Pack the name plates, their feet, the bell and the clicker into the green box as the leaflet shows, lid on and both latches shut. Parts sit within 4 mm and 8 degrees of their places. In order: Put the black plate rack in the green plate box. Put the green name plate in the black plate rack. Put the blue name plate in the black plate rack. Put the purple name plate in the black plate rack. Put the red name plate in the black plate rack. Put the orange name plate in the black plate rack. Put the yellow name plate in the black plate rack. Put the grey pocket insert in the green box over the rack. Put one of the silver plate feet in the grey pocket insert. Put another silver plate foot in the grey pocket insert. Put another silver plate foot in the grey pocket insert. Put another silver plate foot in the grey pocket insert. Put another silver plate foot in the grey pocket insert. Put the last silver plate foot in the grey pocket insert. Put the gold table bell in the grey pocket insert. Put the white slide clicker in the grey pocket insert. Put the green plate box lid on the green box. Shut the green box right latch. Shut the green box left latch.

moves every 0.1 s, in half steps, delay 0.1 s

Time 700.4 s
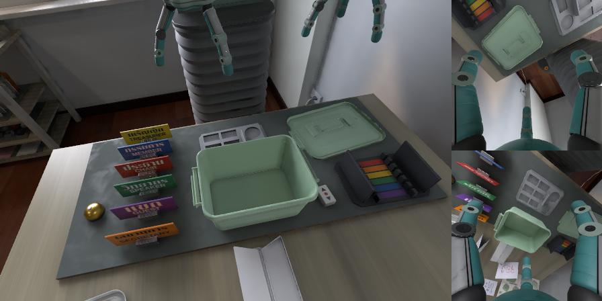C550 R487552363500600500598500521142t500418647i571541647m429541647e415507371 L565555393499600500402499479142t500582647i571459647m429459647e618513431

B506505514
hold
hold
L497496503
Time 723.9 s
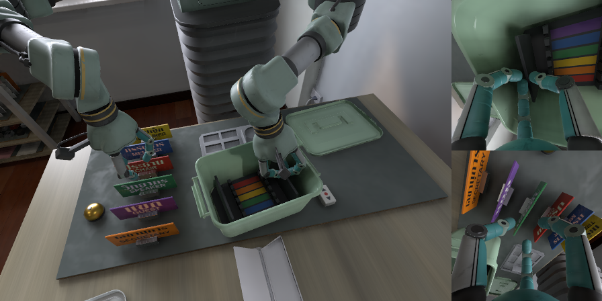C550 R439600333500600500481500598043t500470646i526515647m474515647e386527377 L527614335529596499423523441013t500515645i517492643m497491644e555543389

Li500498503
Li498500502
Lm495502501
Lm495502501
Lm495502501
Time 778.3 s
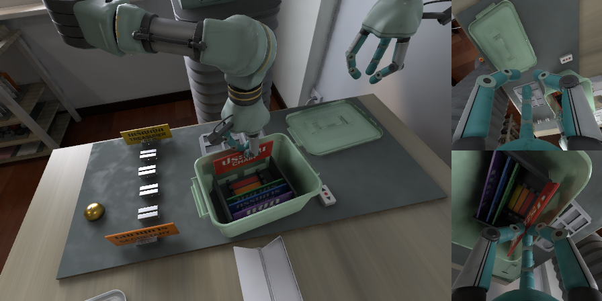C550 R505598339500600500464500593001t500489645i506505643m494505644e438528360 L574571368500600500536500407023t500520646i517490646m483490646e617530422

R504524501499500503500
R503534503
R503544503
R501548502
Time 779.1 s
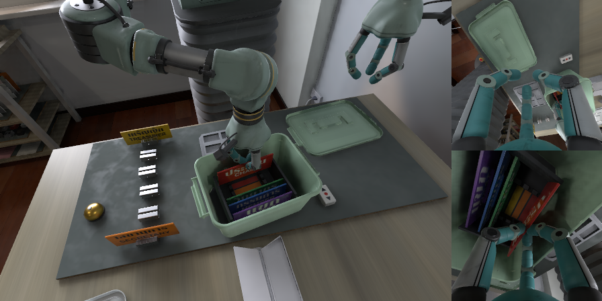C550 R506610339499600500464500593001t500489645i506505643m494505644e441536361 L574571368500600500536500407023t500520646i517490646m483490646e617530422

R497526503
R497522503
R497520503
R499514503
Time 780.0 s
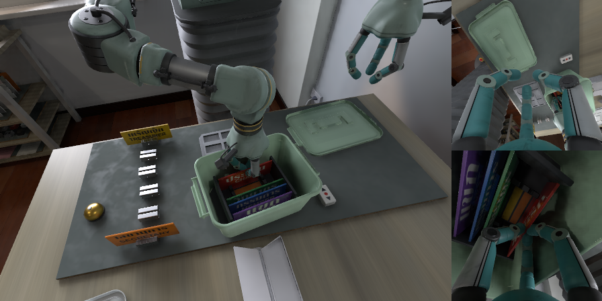C550 R506617339499600500464500593001t500489645i506505643m494504644e441540361 L574571368500600500536500407023t500520646i517490646m483490646e617530422

hold
R497498503
R495498504
hold
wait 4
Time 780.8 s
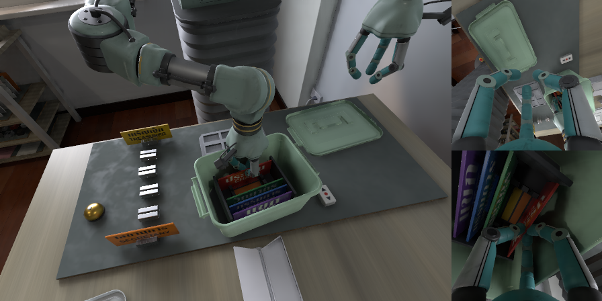C550 R505617339499600500464500593001t500489645i506505643m494504644e441540361 L574571368500600500536500407023t500520646i517490646m483490646e617530422

Rt500507497i494496496m507495496
Rt500502499i498498499m502498499
Rt500499500i501500500m499500500
Rt500498500i502501500m498501500
hold
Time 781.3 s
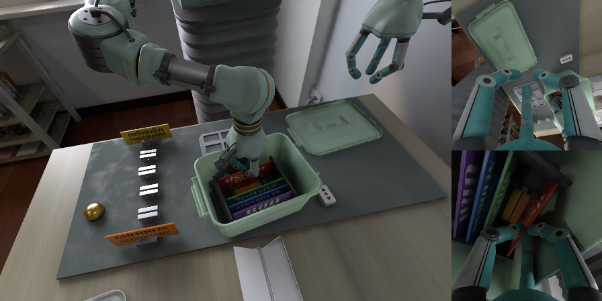C550 R505617339499600500464500593003t500487646i507505644m493505644e441540361 L574571368500600500536500407023t500520646i517490646m483490646e617530422

hold
Rt500500499m499501500
hold
Rm499502500
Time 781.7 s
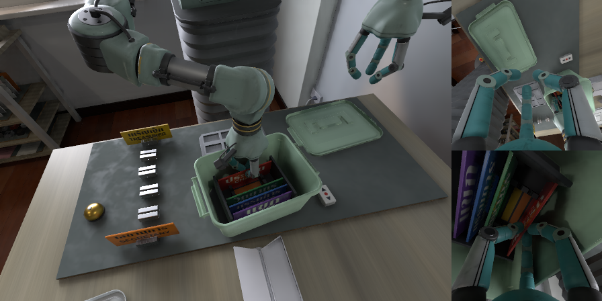C550 R505617339499600500464500593006t500486646i508505644m492505644e441540361 L574571368500600500536500407023t500520646i517490646m483490646e617530422

hold
Rm498502500
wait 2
R498488501t500493500i507504501m491506501
R497476499t500493501i509505502m488507502
R499454496t500493501i509504502m487508502
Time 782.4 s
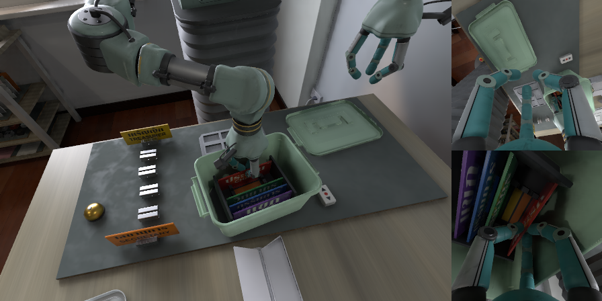C550 R505617339499600500464500593009t500485645i509506644m490507644e441540361 L574571368500600500536500407023t500520646i517490646m483490646e617530422

R498434494t500497501i506503502m489506502
R500408492m493504502
R496392487i502501501m500499501
R480388475500502500500m504497500
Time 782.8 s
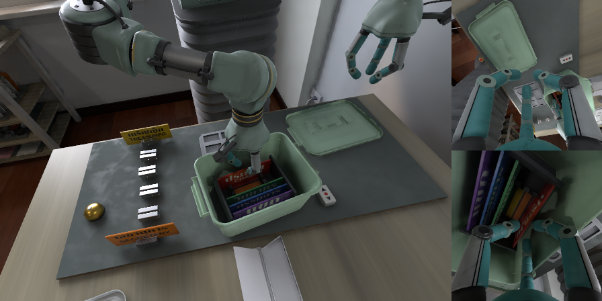C550 R505608338499600500464500593030t500479646i518511646m476514646e440535360 L574571368500600500536500407023t500520646i517490646m483490646e617530422

R453398464502504499500
R422430451502508499500
R397464444501508497500m502499500
R381490439499510498500
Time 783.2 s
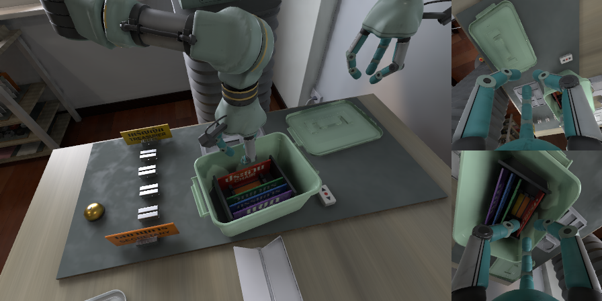C550 R500593333499600500465500594028t500478646i519511647m480512646e436524360 L574571368500600500536500407023t500520646i517490646m483490646e617530422

R374502438499510498500
R372506437500510500500
R370508438500510500500
R369512436500510500500
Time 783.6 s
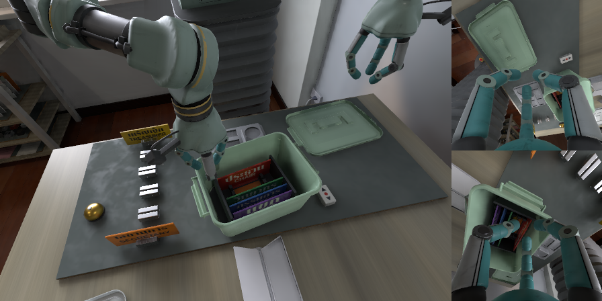C550 R482592322500600500471500596027t500478646i519511647m481511646e423523361 L574571368500600500536500407023t500520646i517490646m483490646e617530422

R369512436500512500500
R371512435500512500500
R376512438500512500500
R391530444
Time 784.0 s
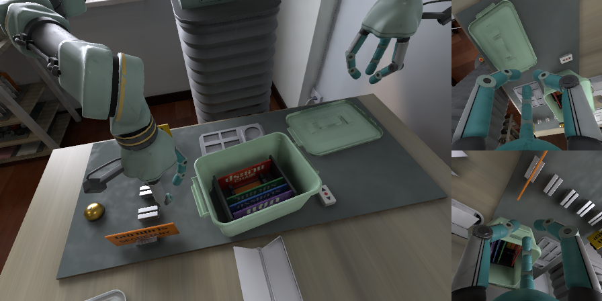C550 R462594311501600501477499597027t500478646i519511647m481511646e414524363 L574571368500600500536500407023t500520646i517490646m483490646e617530422

R407550451498508501500
R440574468
R466586483
R488582495
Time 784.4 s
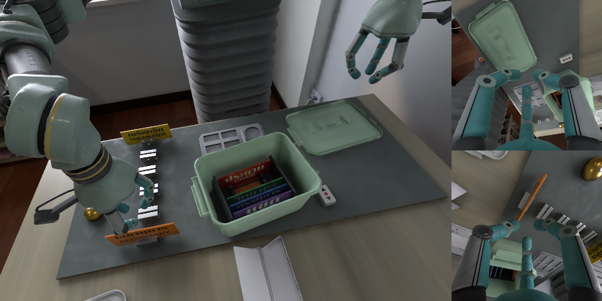C550 R446601302501600501481499598027t500478646i519511647m481511646e413529364 L574571368500600500536500407023t500520646i517490646m483490646e617530422

R496570501
R501554502
R501540504
R501524504
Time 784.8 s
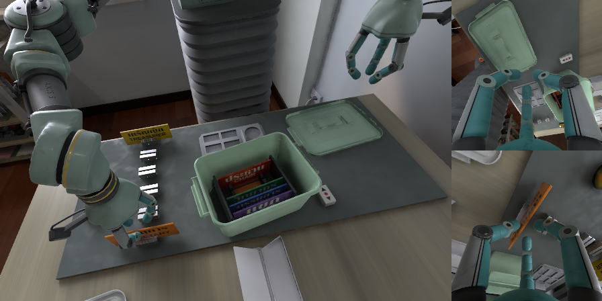C550 R444613301500600500481500598027t500478646i519511647m481511646e415537364 L574571368500600500536500407023t500520646i517490646m483490646e617530422

hold
hold
hold
hold
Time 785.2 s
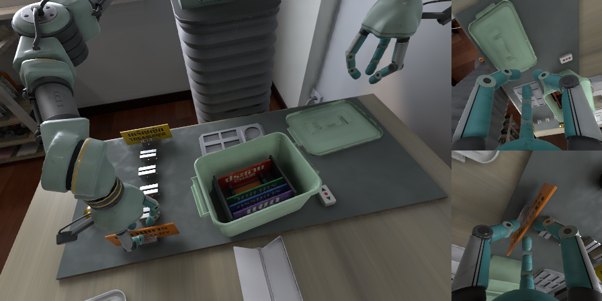C550 R445617301500600500481500598027t500478646i519511647m481511646e416539364 L574571368500600500536500407023t500520646i517490646m483490646e617530422

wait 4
Rt500508500i493496500m507496500
Rt500503499i496497498m504498498
R501496504t500513494i483490491m516490491
Rt500504500i496498500m504498500
Rt500501501i500500502m500500502
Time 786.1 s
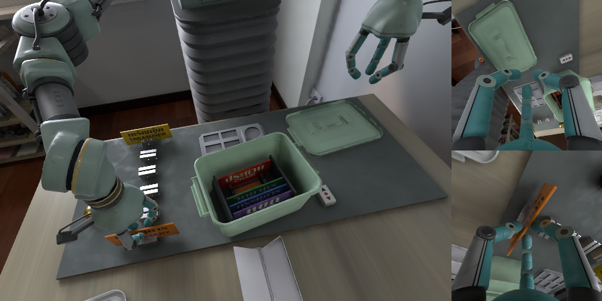C550 R445617301500600500481500598014t500484645i512507644m487507644e416539364 L574571368500600500536500407023t500520646i517490646m483490646e617530422

Rt500493503i508504504m497502504
Rt500502499i497498499m503498499
Rt500516492i481489488m518489488
Rt500503501i498499501m501499501
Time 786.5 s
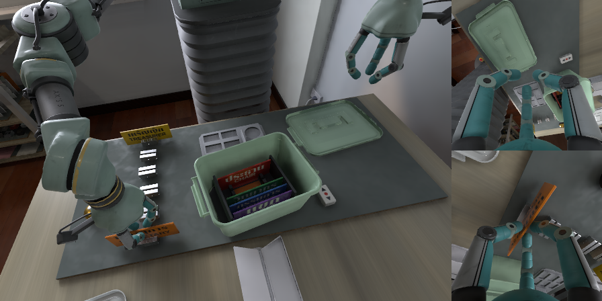C550 R445617301500600500481500598013t500483646i513507646m489507646e416539364 L574571368500600500536500407023t500520646i517490646m483490646e617530422

R499496504t500501500i500499500m501499500
Rt500511493i488492491m513492491
Rt500521485i476485479m525485478
R499496504t500516490i481488485m519488485
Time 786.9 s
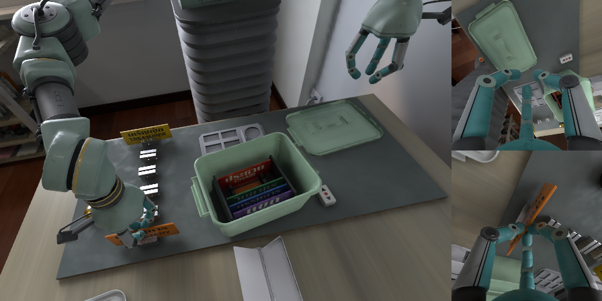C550 R445617301500600500481500598002t500488645i507505644m494504644e416539364 L574571368500600500536500407023t500520646i517490646m483490646e617530422

R499488504t500516491i481488486m519488486
R499474504t500518489i479487483m521487483
R501454502t500519489i478487482m522486482
R501434502i478487483
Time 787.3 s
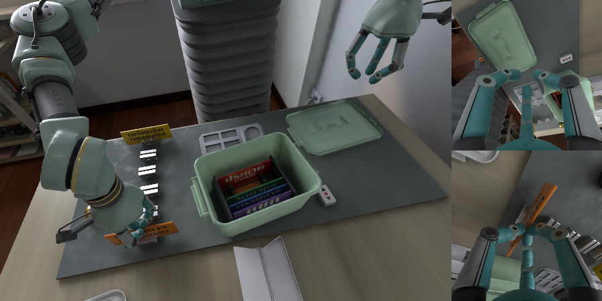C550 R445616302500600500481500598000t500489644i506504643m495504643e416538364 L574571368500600500536500407023t500520646i517490646m483490646e617530422

R501408502t500518489i479487483m521487483
R501388504t500517490i480488484m520487484
R506372506m519488484
R514368512t500516490i481489485m519488485
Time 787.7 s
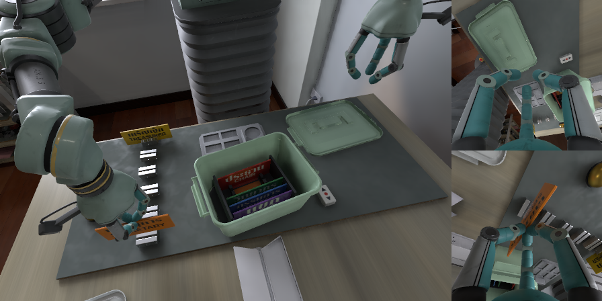C550 R445604301501600500481500598000t500489644i506504643m495504643e413531364 L574571368500600500536500407023t500520646i517490646m483490646e617530422

R541380525502496499500t500516491i482489486m518488486
R569400539502494499500
R594434553502492499500t500515491m518489486
R609462562500490500500
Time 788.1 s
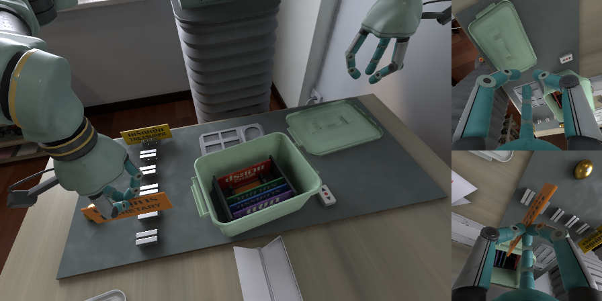C550 R450585304501600500480500598000t500489644i506504643m495504643e412519364 L574571368500600500536500407023t500520646i517490646m483490646e617530422

R618482564500490500500i483489487m517489487
R621492565500490500500t500515492e552506486
R620496563500490500500
R621500565500488500500i483490487
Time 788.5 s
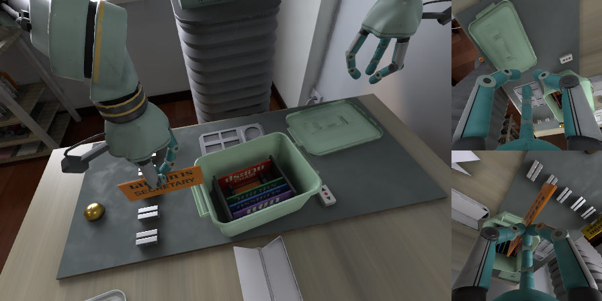C550 R467580313501600500475500597000t500489644i506504643m495504643e417516363 L574571368500600500536500407023t500520646i517490646m483490646e617530422

R623496565500488500500
R623496567500488500500t500514492i484490488m516490488
R624502568502490499500
R617512566502490499500t500513492i485491489m515490489
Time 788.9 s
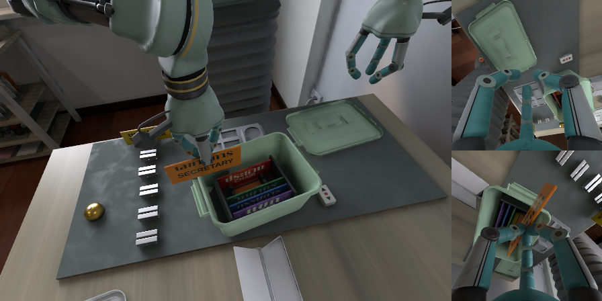C550 R487580324500600500469500595000t500489645i506504643m495504643e427517362 L574571368500600500536500407023t500520646i517490646m483490646e617530422

R597534556501492497500
R572556543499494498500t500513493
R542572527
R519576515
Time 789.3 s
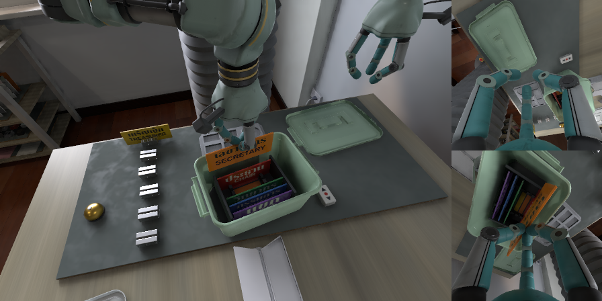C550 R503585333500600500464500593000t500489645i506504643m495504643e438520360 L574571368500600500536500407023t500520646i517490646m483490646e616530422

R506564506
R499546503
R498526501m515491489
Ri486491490
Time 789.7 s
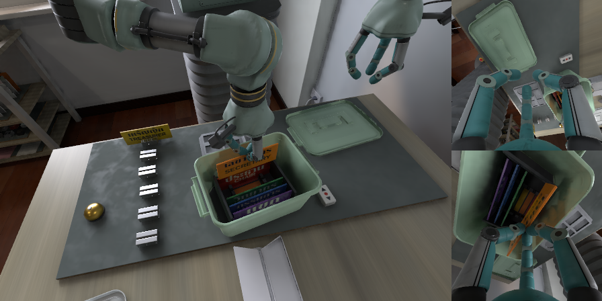C550 R506596335501600500464500593000t500489645i506504643m495504643e440527360 L574571368500600500536500407023t500520646i517490646m483490646e617530422

hold
Rt500512493m514491490
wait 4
R496498501
hold
hold
R497500503498500501500
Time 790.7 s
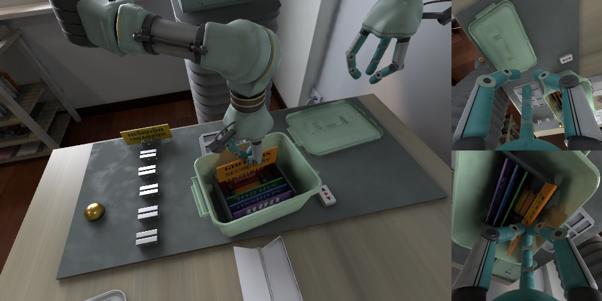C550 R506598334501600500464500593000t500489645i506504643m495504643e440528360 L574571368500600500536500407023t500520646i517490646m483490646e617530422

R498504507496498501500
R499510509
R499518509496498499500
R497530505
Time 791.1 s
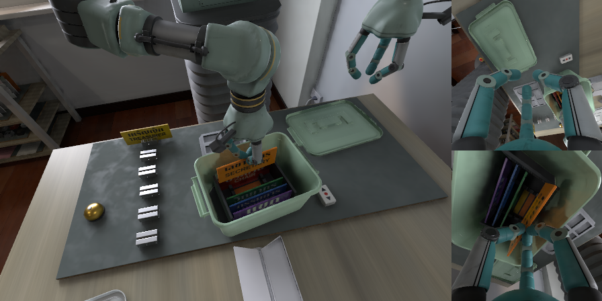C550 R506599335500600499463501593000t500489645i506504643m495504643e440528360 L574571368500600500536500407023t500520646i517490646m483490646e617530422

R497540503
R496546501
R496548501
R499542503
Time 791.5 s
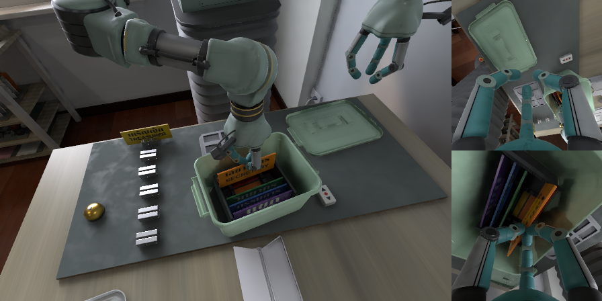C550 R506605335501600498463502593000t500489645i506504643m495504643e440532360 L574571368500600500536500407023t500520646i517490646m483490646e617530422

R499534503
R497526503
R497520503
R497520503
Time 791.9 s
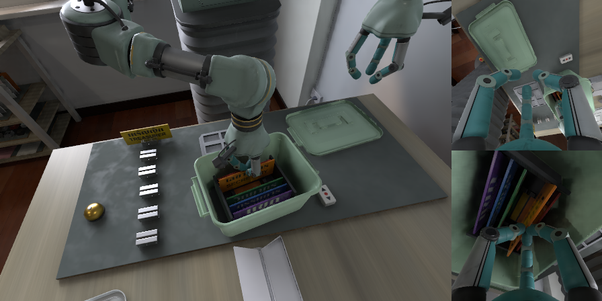C550 R506611335501600498463502593000t500489645i506504643m495504643e440536360 L574571368500600500536500407023t500520646i517490646m483490646e617530422

R499518503
R499512503
hold
hold
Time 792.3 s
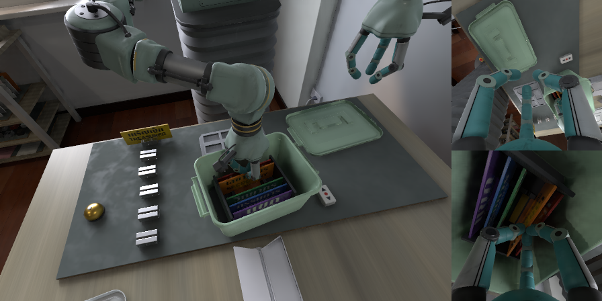C550 R505614335501600498463502593000t500489645i506504643m495504643e441539361 L574571368500600500536500407023t500520646i517490646m483490646e617530422

hold
Rt500510495i489493493m511493493
Rt500503499i496498498m504498498
Rt500499500i501500500m499500500
Rt500498500i502501500m498501500
Rt500498499i502501499m498501499
hold
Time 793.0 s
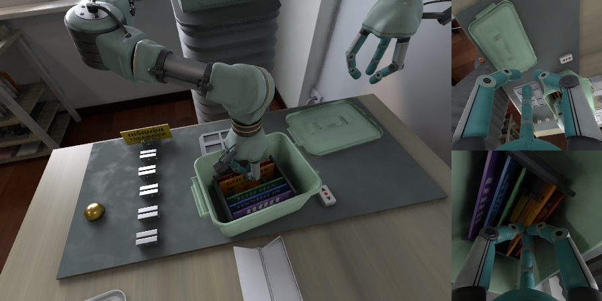C550 R506614335501600498463502593004t500487646i507505644m493505644e441539361 L574571368500600500536500407023t500520646i517490646m483490646e617530422

Ri501500500m499500500
Rt500499501i503502502m496502502
Rt500498501i505502502m494503502
Ri505503502m494503502
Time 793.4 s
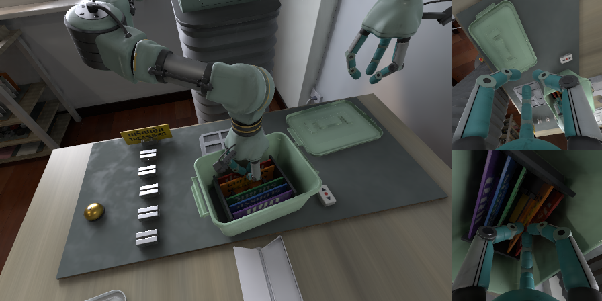C550 R506614335501600498463502593007t500486645i509506644m492505644e441539361 L574571368500600500536500407023t500520646i517490646m483490646e617530422

Rt500498501i504502502m496502502
hold
Ri502501501
Rm499500500
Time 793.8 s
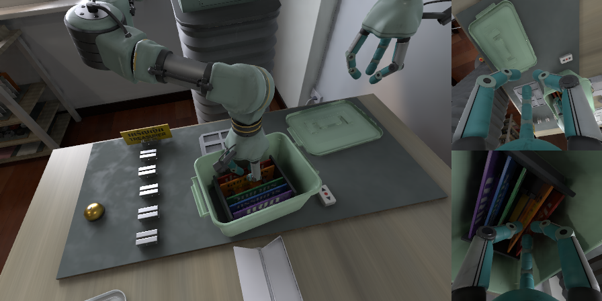C550 R506614335501600498463502593016t500483646i514508646m486508646e441539361 L574571368500600500536500407023t500520646i517490646m483490646e617530422

hold
R499494503t500495500i504502500m495502500
R499484503
R499468503m496502500
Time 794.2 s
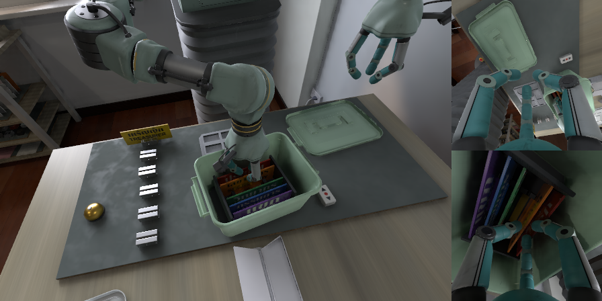C550 R506614335501600498463502593021t500481646i516509647m484509646e441539361 L574571368500600500536500407023t500520646i517490646m483490646e617530422

R499448503i502501500
R498424501
R498402501
R484394509500502500500
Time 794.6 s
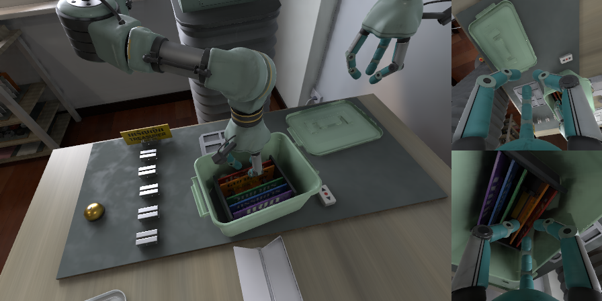C550 R506606335501600498463503593027t500478646i519511647m481511646e440535360 L574571368500600500536500407023t500520646i517490646m483490646e617530422

R458404528
R428430543501506502500
R403460557503506501500
R386484565503508501500
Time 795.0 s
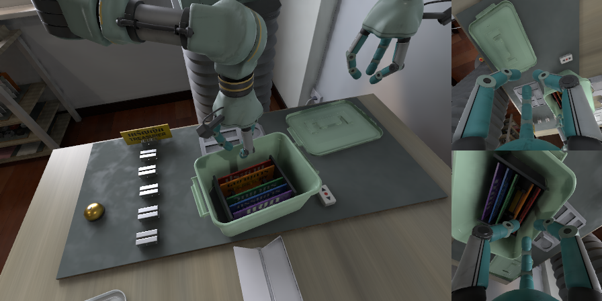C550 R499592339501600497465503593027t500478646i519511647m481511646e434525360 L574571368500600500536500407023t500520646i517490646m483490646e617530422

R380498571502508499500
R379504575502508499500
R379504577502508499500
R380506579503508501500
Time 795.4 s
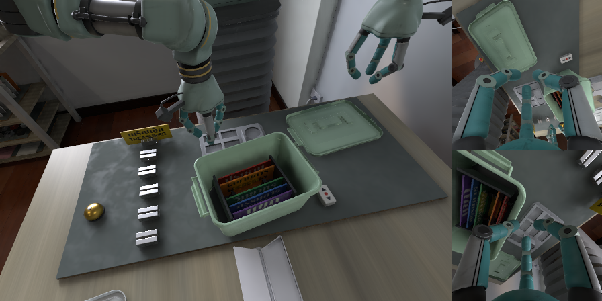C550 R481592349501600498469502595027t500478646i519511647m481511646e414524364 L574571368500600500536500407023t500520646i517490646m483490646e617530422

R379506577503508501500
R381508576503508501500
R381508576503508501500
R383508576503508501500
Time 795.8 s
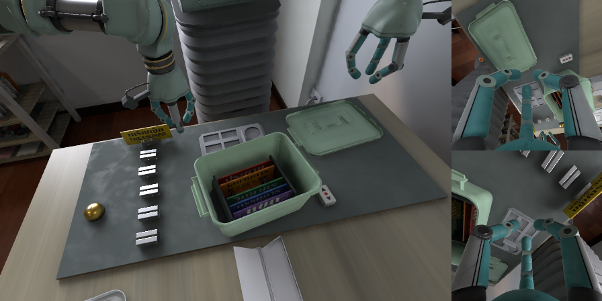C550 R461593361501600499473502596027t500478646i519511647m481511646e395525372 L574571368500600500536500407023t500520646i517490646m483490646e617530422

R383506574503508501500
R385506573503508501500
R386506573501510502500
R393518569
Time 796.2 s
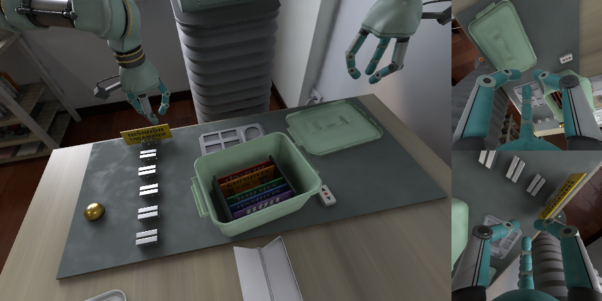C550 R443595372500600499477501597027t500478646i519511647m481511646e377526385 L574571368500600500536500407023t500520646i517490646m483490646e616530422

R408542560500508500500
R431566547
R461582529
R484582515
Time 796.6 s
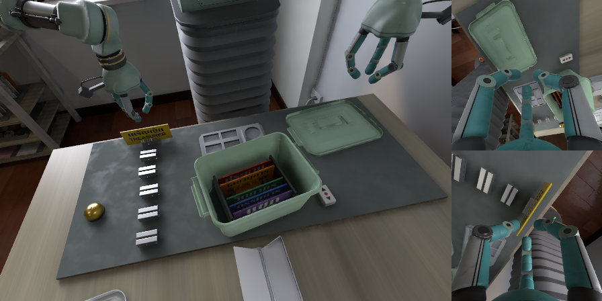C550 R428602380500600499481501598027t500478646i519511647m481511646e363529401 L574571368500600500536500407023t500520646i517490646m483490646e616530422

R495574506
R499558504
R501544504
R501530504500500500500
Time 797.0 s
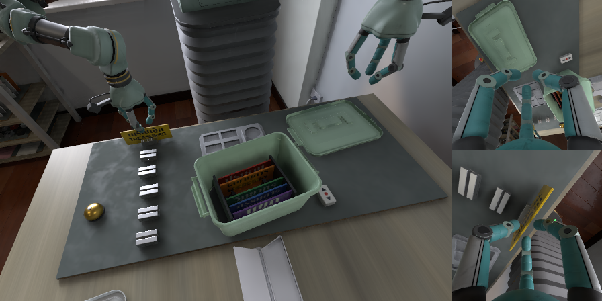C550 R427613381500600500481500598027t500478646i519511647m481511646e363533402 L574571368500600500536500407023t500520646i517490646m483490646e616530421

hold
hold
hold
hold
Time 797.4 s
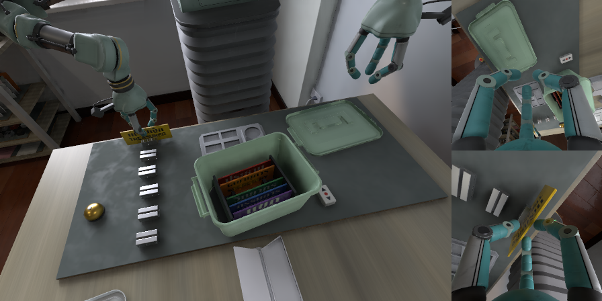C550 R427617381500600500481500598027t500478646i519511647m481511646e364535401 L574571368500600500536500407023t500520646i517490646m483490646e616530421

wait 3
R503496501
hold
hold
R503498501
hold
hold
Rt500504500i496498500m503499500
Rt500510500m509495500
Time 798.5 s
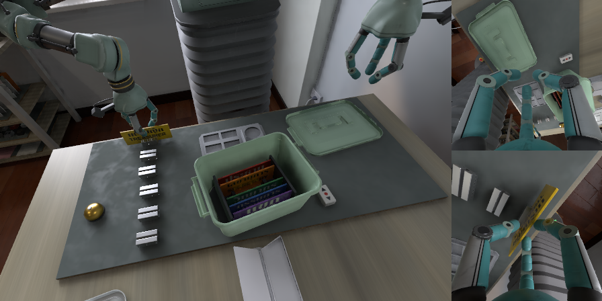C550 R427617381500600500481500598027t500478646i519511647m481511646e364535401 L574571368500600500536500407023t500520646i517490646m483490646e616530421

Ri496498500
Rt500505500i495497500m504498500
Rt500502500m503498500
Ri496497500
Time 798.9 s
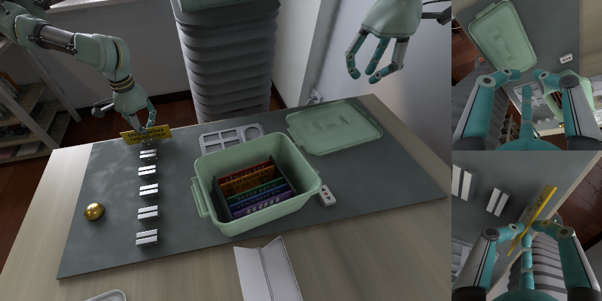C550 R427617381500600500481500598013t500487646i515509647m488507647e364535401 L574571368500600500536500407023t500520646i517490646m483490646e616530421

Rt500507497i491495495m510494495
Rt500515492i483490489m519489488
Rt500516491i483490488m519489487
Rt500512494i491493494m510492493
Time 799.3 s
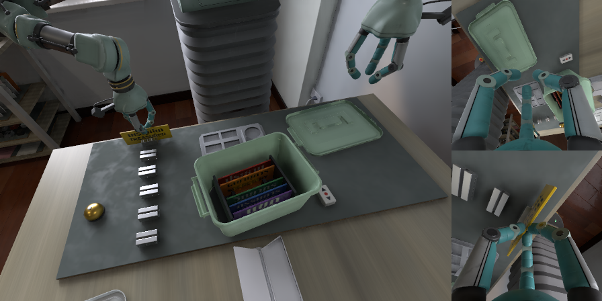C550 R427617381500600500481500598002t500489646i507505644m494505644e364535401 L574571368500600500536500407023t500520646i517490646m483490646e616530421

Rt500510495i494494496m507493495
Rt500509496i493495496m505493496
Ri494496496m504494497
Rt500508497i495496497m503494498
Rt500507497i497496498m501495499
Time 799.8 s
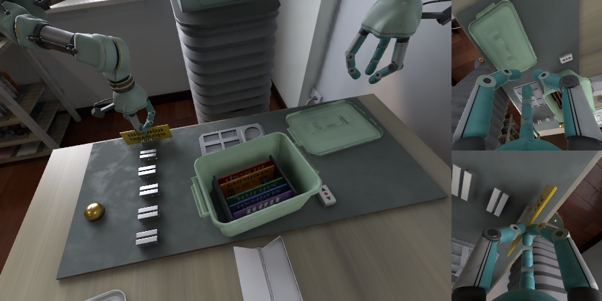C550 R427617381500600500481500598001t500490646i507505644m494505645e364535401 L574571368500600500536500407023t500520646i517490646m483490646e616530421

R501492502t500505497i499497498m500496499
R499484504t500504498i500498499m498497500
R499468503t500503498i502499500m498498500
R499450503t500503499
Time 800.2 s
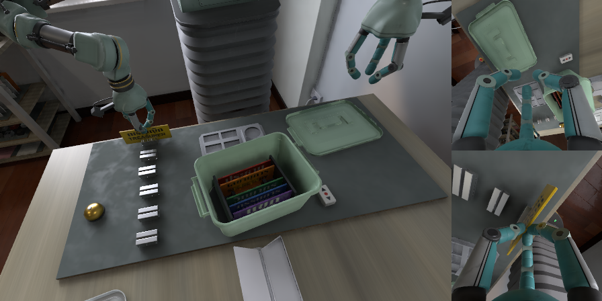C550 R427616381500600500481500598003t500489646i507506644m493505645e364535401 L574571368500600500536500407023t500520646i517490646m483490646e616530421

R500426500i501498500
R500406500t500505498i499497499m499497500
R501386497e495456506
R504374499m500497500
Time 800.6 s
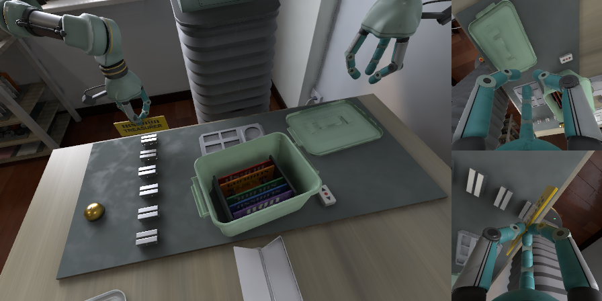C550 R427604381500600500481500598004t500489647i508506644m492505646e362532403 L574571368500600500536500407023t500520646i517490646m483490646e616530421

R520374490t500504498
R541386477500498500500i501498500m499498500
R567412460501494502500t500503499i501499501m499499500
R590442447501492502500i502499501m498499500e579464398
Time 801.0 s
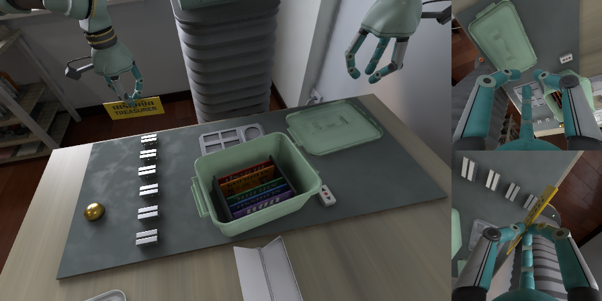C550 R431586379500600499481501598004t500489647i508506644m493505646e363525402 L574571368500600500536500407023t500520646i517490646m483490646e616530422

R606468438501492502500t500502499i502500501
R613486432500492500500m498499500
R614490429500492500500
R612494428499492498500t500502499i502500500m499500500
